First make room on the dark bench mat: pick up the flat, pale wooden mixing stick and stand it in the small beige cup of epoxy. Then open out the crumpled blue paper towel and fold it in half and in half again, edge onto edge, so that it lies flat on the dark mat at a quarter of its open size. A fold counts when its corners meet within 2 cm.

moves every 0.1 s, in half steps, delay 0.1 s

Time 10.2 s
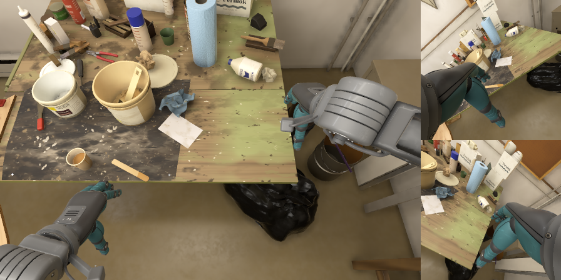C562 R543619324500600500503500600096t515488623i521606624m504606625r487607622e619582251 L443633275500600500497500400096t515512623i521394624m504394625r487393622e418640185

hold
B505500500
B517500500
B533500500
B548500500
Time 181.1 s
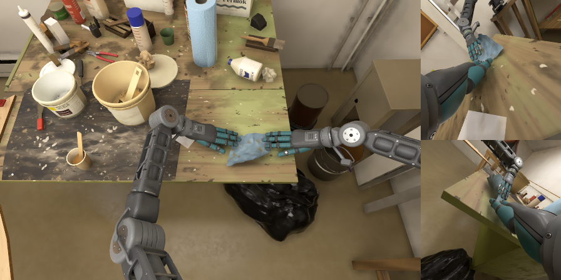C562 R566705345482597514403480516031t555604575i527644596m504655600r482645598e657631278 L493704352518598509402517510030t556396574i526355595m504346601r483357600e450655265

Ri499475520 L450534491
Rm504469524 L445534492r500497496
Ri499474521 L444534493
L441534493i500527522r499497495
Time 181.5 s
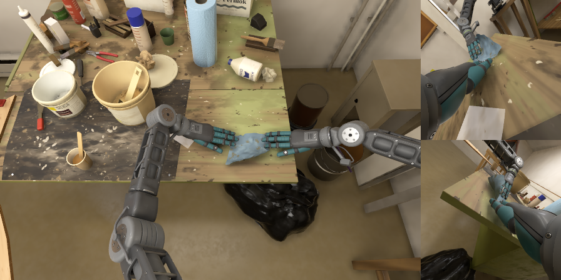C562 R565705345483598514403481516031t555604575i527645595m504655600r482645598e657631279 L489704353517598510402516510030t556396574i525356596m505345601r483357600e450654266

Ri499473521m504469524 L449536489i500527521r499496494
R518554478 L456536486i501526519r500498497
L471534485r500500499
L479524486i502522516m501526519
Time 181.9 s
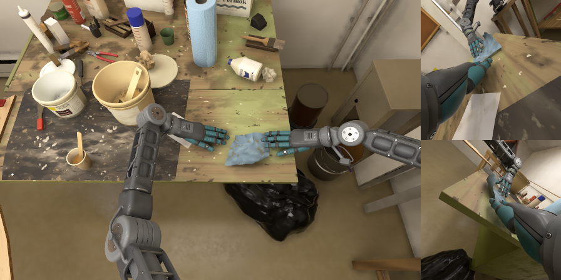C562 R565705345482597514403480515030t555604575i527643597m505654601r482645598e657631278 L484703354518598510402517509026t556396574i525360601m503349605r483357601e449653266

Rm503471523 L485510487r500500499
Ri498475520 L496496485i501521514r500497496
L501478484i501520513m502523515
L495458486i501513508
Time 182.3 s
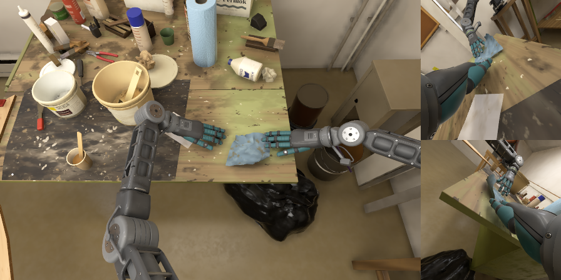C562 R565705345482597514403479516030t555604575i527643597m505654601r482645598e658631278 L483700354515598509401514508015t556396574i526372610m503360614r483359602e448652266

L487442490i501505503m502511507
L485434494i500489494m501498499
L488446494i499481487m500480487
L494474492i499482487m500478484
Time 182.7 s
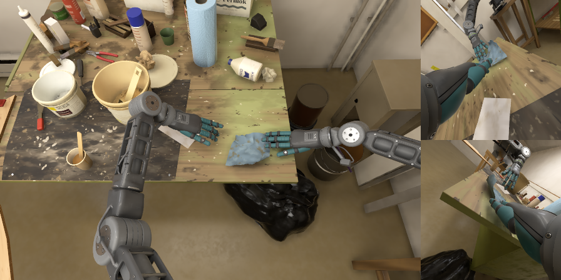C562 R565705345481597514403479516030t555604575i526643597m504654601r482645598e658631278 L480688353510599509401509508008t556396574i527374612m505371622r483358602e445649266

Ri500475520 Li500489490m499484487
L505504494i500493493m499490491
Li500496495m500494494
Rm505471523
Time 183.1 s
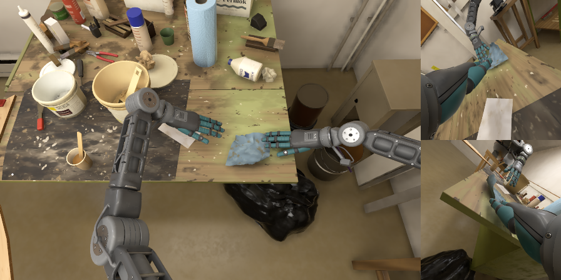C562 R565705345481597514403479516030t555604575i526643597m504654601r482645598e658631278 L479686353509599509401509508027t556396574i526358599m504349605r483358602e444647266

Lm500499498
Rm505470523
L505508491
Ri500475520
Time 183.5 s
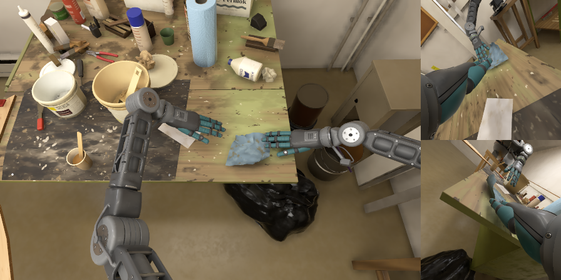C562 R565705345481597514403479516030t555604575i526644597m504654601r482645598e658631278 L479686353509599509401508508029t556396574i526357597m504347602r483358602e444647266

hold
hold
L507504487500494500500
L512504480500486500500
